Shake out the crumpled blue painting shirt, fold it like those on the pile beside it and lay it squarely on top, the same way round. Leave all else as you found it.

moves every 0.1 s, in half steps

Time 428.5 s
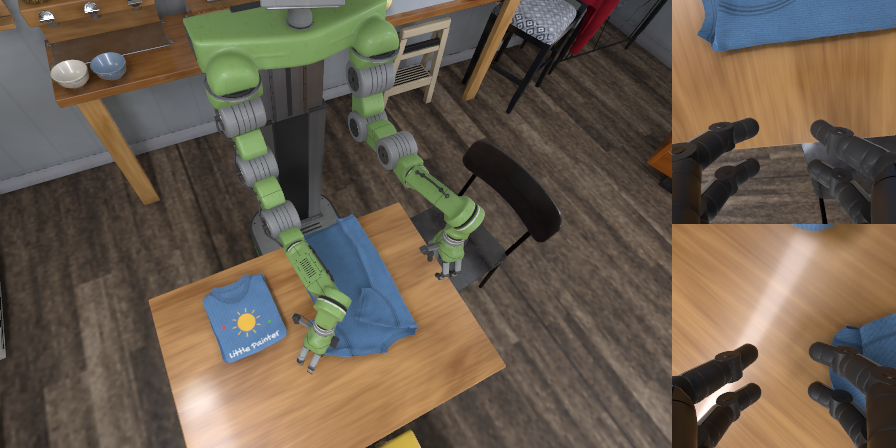C559 R500792303481592466545539580039t518472647i518528647m482528647r482472647e475746392 L594762365505599491474510596040t518528647i518472646m482472646r482528646e558718439

R498458501
R498468501
R499482503500502500500
R499492505502506499500t500501500i500499500m500499500r500501500
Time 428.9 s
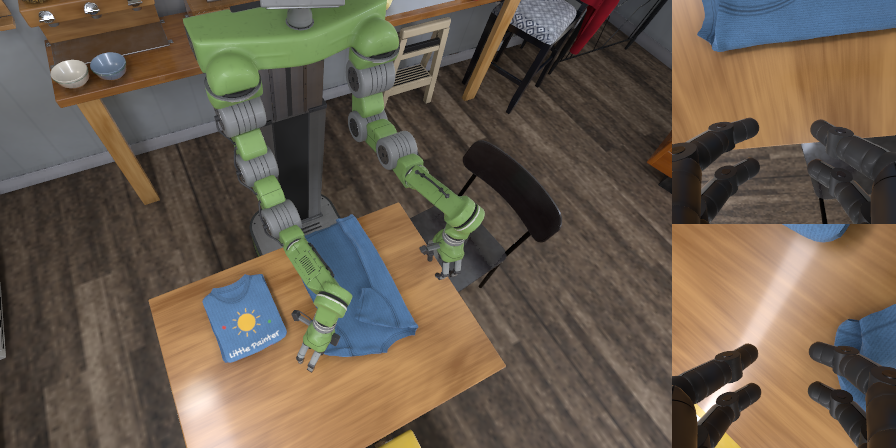C559 R500785303481592466546539580039t518472647i518528647m482528647r482472647e475744391 L594762365505599491474510596040t518528647i518472646m482472646r482528646e558718439

R500496507502508496500
R499496510502512496500
R499498514504516495500
R500496516503518493500i500499500m500499500r500501500
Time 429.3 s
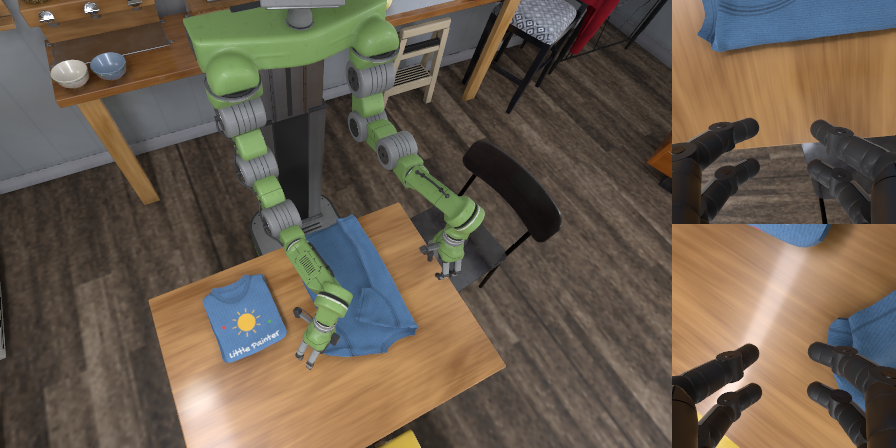C559 R500785305481593470554536576038t518473647i518527647m482527647r482473646e475743391 L594762365505599491474510596040t518528647i518472646m482472646r482528646e558718439

R500496516504522491500t500501500
R499496517505526492500t501500500
R498498520507528491500t500504499i500494499m500494499r500506499
R501496521506530490500t500501500i500499500m500499500r500501500
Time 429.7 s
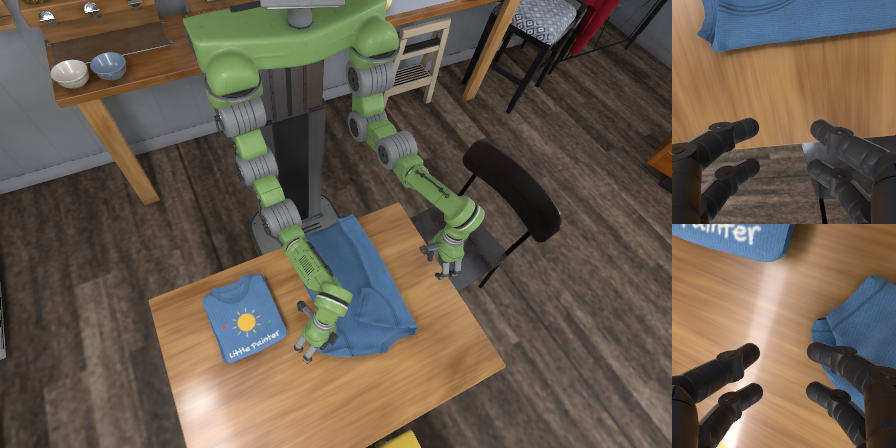C559 R501784309482595476569530566035t519474646i518525646m482525647r482475646e475742390 L594762365505599491474510596040t518528647i518472646m482472646r482528646e558718439

R500498523507530489500t500504499i500495499m500494499r500505499
R498498524507532489500t500499500i500500501m500501500r500500501
R498498524507534489500i500501500r500499500
R499496526507534489500t500499501
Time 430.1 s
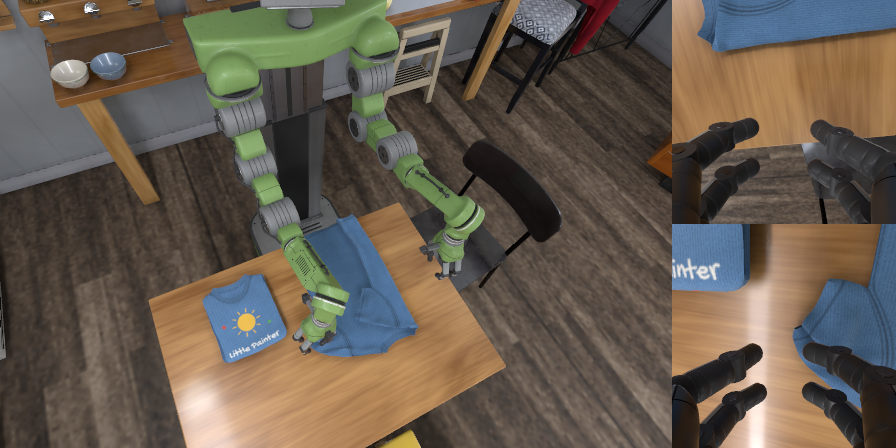C559 R501784314485598485585521548032t518475646i518523647m482523646r482477646e474740390 L594762365505599491474510596040t518528647i518472646m482472646r482528646e558718439

R499498526507534489500i500501500r500499500
R498498524507534489500
R500498523507532489500t500503499i500495499m500495499r500505499
R501498525506532487500t500501500i500499500m500500501r500500501
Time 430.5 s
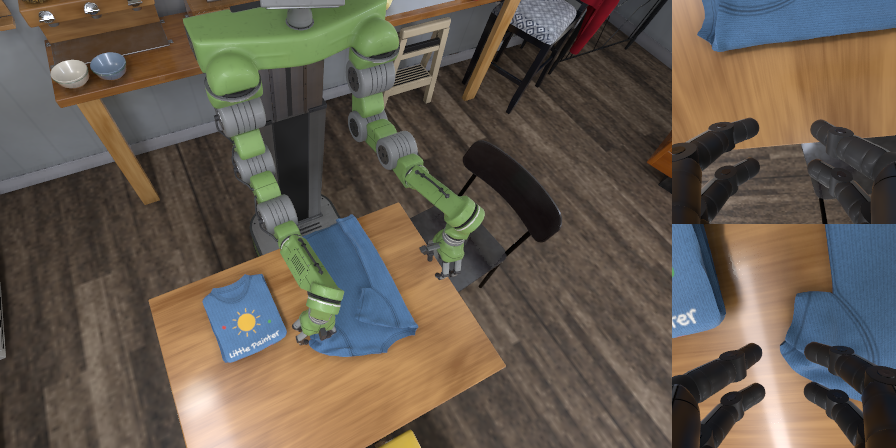C559 R501784319491599492596511526031t518476647i518524646m482524646r482476646e472738392 L594762365505599491474510596040t518528647i518472646m482472646r482528646e558718439

R498498524507532489500m500500501r500500501
R497498523507530489500i500500501m500501500r500500501
R499498522506528490500i500501500r500501500
R500500519507524491500t500501500
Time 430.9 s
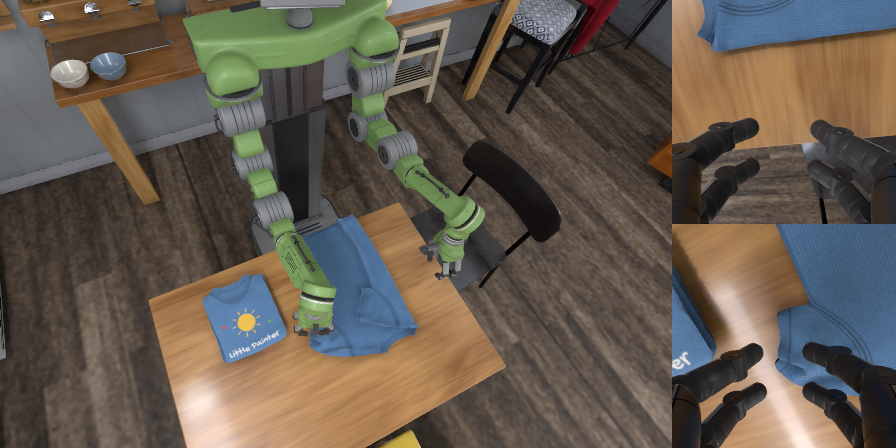C559 R501784324498600498600502504030t518476647i518523647m482523646r482477647e470737394 L594762365505599491474510596040t518528647i518472646m482472646r482528646e558718439

R500498512504514495500r500500499
hold
Rr500499500
hold
R499500503
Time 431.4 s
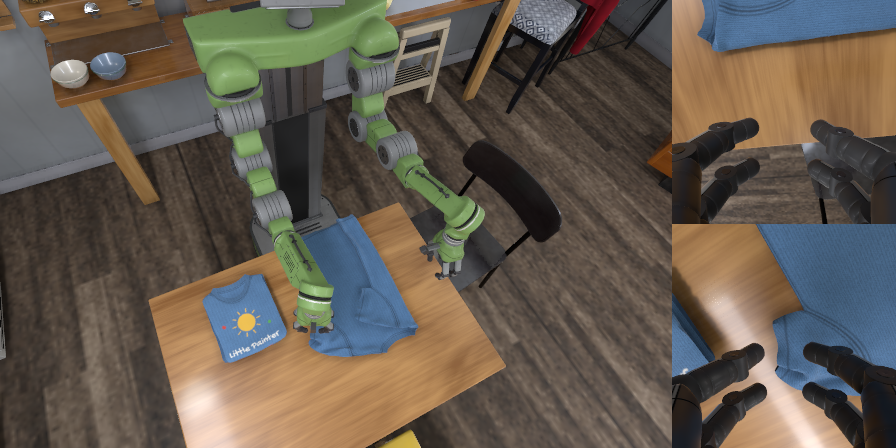C559 R501784326500600500600500498030t518477647i518523646m482523646r482477647e469737394 L594762365505599491474510596040t518528647i518472646m482472646r482528646e558718438

R501506502
R501512502r500501500
R502516499i500499500
R502520499
